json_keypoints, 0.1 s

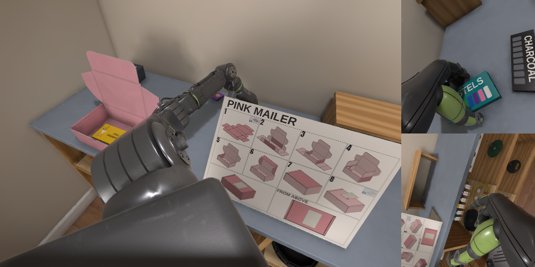R 316 -314 130, 11 99 -13, 83 -16 -53, 72, tips 15 -12 123, 15 106 123, 6 44 75, -10 41 66, -21 39 59. L 480 553 15, 0 0 -100, -90 44 0, 74, tips 15 -2 124, 21 -91 125, 4 -91 125, -12 -92 122, -27 -92 108. Base. Head 66 48. Camera 52 73 578, 27 61 -74, 91 -41 0
{"right": {"points": [302.5, -432.6, 145.4, 278.1, -306.8, 154.7, 354.1, -321.8, 106.0], "thumb": [15.2, -12.0, 122.8], "index": [15.3, 105.6, 123.5], "middle": [6.3, 43.5, 74.7], "ring": [-9.9, 40.6, 65.5], "little": [-21.4, 39.2, 59.3]}, "left": {"points": [480.5, 553.5, 134.9, 437.9, 573.8, 15.0, 522.6, 532.6, 14.9], "thumb": [15.0, -2.2, 124.3], "index": [20.8, -91.2, 124.9], "middle": [4.0, -91.5, 125.4], "ring": [-12.1, -91.6, 121.5], "little": [-27.3, -91.9, 108.2]}, "base": [0.0, 0.0, 0.000], "head": [1.152, 0.837]}

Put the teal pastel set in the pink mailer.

{"right": {"points": [302.4, -432.5, 145.3, 277.9, -306.8, 154.8, 354.1, -321.7, 105.9], "thumb": [15.5, -12.2, 122.7], "index": [15.6, 105.1, 124.2], "middle": [6.3, 43.7, 75.5], "ring": [-10.0, 40.6, 65.3], "little": [-21.1, 39.3, 59.1]}, "left": {"points": [480.6, 553.4, 135.0, 443.0, 571.3, 15.0, 517.6, 535.0, 14.9], "thumb": [15.0, -8.2, 124.3], "index": [20.8, -84.2, 124.9], "middle": [4.0, -86.4, 125.4], "ring": [-12.1, -86.6, 121.5], "little": [-27.3, -86.9, 109.2]}, "base": [0.1, -0.1, 0.000]}
